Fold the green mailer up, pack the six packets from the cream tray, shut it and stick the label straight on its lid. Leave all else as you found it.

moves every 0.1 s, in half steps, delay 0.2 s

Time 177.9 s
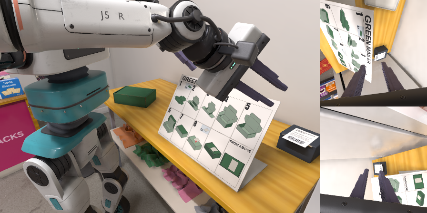C525 R564539345581553526447584493030e443498293 L537539427568570480562459567046e497500515

B503500513
B503500512
B503500510
B503500509
B502500508
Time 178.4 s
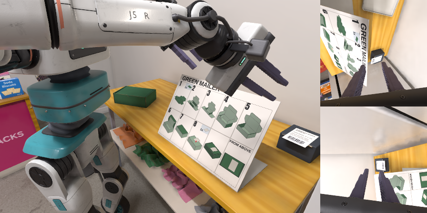C525 R569539352579553530447584491030e450498295 L537539433569570483559459569046e494500519

B501500506
B501500504
B501500503
hold
hold
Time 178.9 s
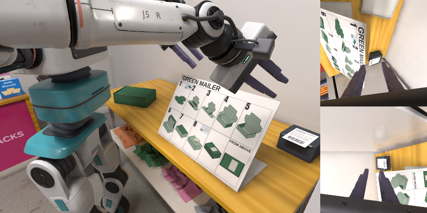C525 R571539355579553532447584490030e453498295 L538539436569570485557459571046e492500521

hold
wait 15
B500500502
B500500510
B500500522
L500500502 B500500533
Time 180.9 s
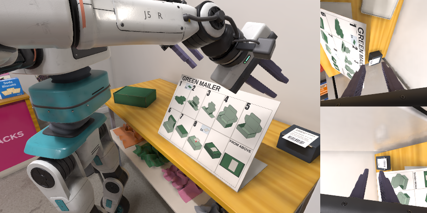C525 R571539356578553532447584490030e455498296 L538539436570570485557459571046e491500522

R502500504 B500500544
L500500502 B500500553
B500500561
R500500502 L500500502 B500500568
B500500572
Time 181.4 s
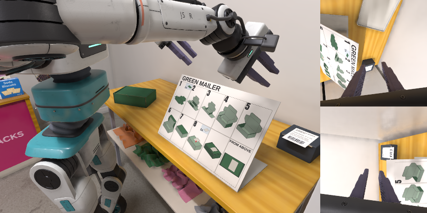C525 R579539384572553545450584481030e476498307 L533539457571570496545459579046e471500535

B500500575
B500500575
B500500574
B500500570
B500500565
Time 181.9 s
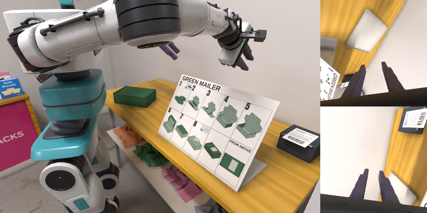C525 R581539433557553563457584468030e504498331 L516539491569570516521459589046e434500549

B500500558
B500500550
B500500541
R500500497 B500500530
L501500498 B500500518
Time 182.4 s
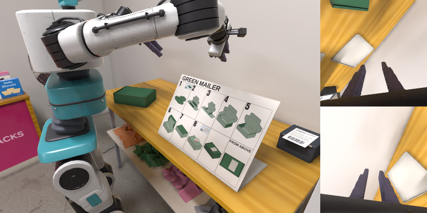C525 R573539472541553574465584459030e520498353 L497539514564570532500459591046e406500551

R501500496 L503500497
hold
R501500498
hold
hold
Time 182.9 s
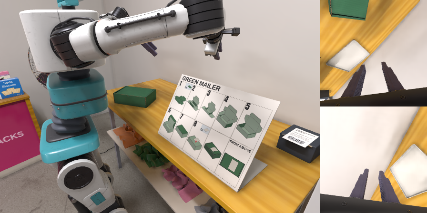C525 R570539479538553576467584457030e522498356 L493539517562570535496459591046e402500551

hold
R503500497
R510502485500502500500
R520506470500504500500
R537510448500506500500
R550512430500508500500
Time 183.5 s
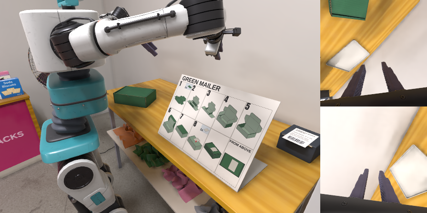C525 R572539477539553576467584458030e522499354 L492539518562570535496459591046e402500551

R556512419500510500500
R556510416500510500500e487508454
R557510415500510500500e485510456
R560512415501510498500e486516459
R563516414500510500500e486516464
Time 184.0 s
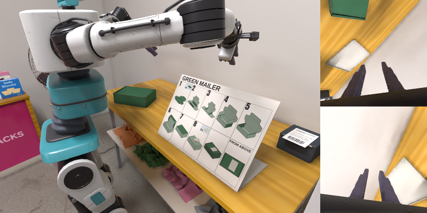C525 R586542457545553572464584461030e519503341 L492539517562570535496459591046e402500551

R562514416500510500500e489516472
R559510419500510500500e490516475
R558510418500512500500e490516478
R558510418500512500500e490514481
R555514418500510500500e492512485
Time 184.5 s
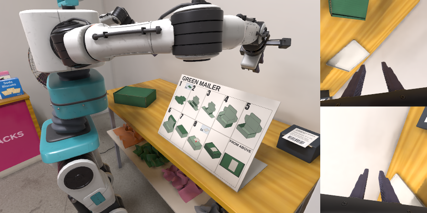C525 R603546433551552568460585465030e515507333 L492539517562570535496459591046e402500551

R555514418500510500500
R557514415500510500500
R557514415498510499500
R555518421498510499500
R546530428501510498500
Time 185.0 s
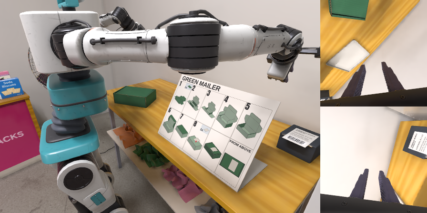C525 R619549410558552563457585469030e514512331 L492539517562570535496459591046e402500551

R533548436503508497500
R517568449e495530496
R501580462501502496500e492534491
R485580469501502496500e486536480
R474576472e480532475
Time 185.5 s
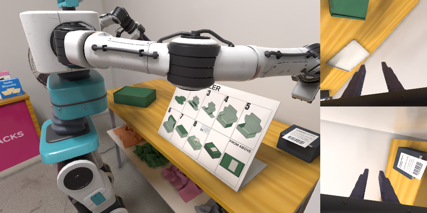C525 R628562393562551560457586472030e514520330 L493539517562570535496459591046e402500551

R471572475501500498500
R469572478
R470566480e480540483
R473558479e476540485
R474556481e478538489
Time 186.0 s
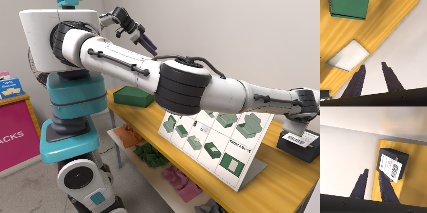C525 R620583385564549560458587474030e508530324 L492539517562570535496459591046e402500551

R477550483e478536492
R484538488e485528495
R491524492e493516499
R495512496e497506500
R498504499e497504500
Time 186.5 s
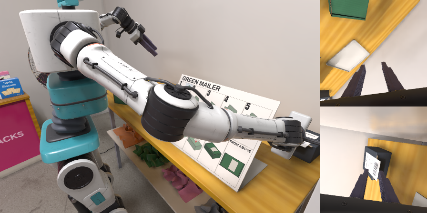C525 R615596381564549560458587474030e503538322 L492539517562570535496459591046e402500551

hold
hold
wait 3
R500498500
hold
hold
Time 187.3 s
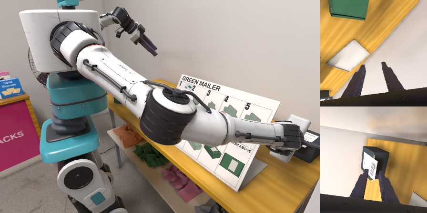C525 R614597381563549560458587474030e503539322 L492539517562570535496459591046e402500551

hold
R512514508
R523526517500498500500e516532540
R526526522e519532548
R529518522e522520548
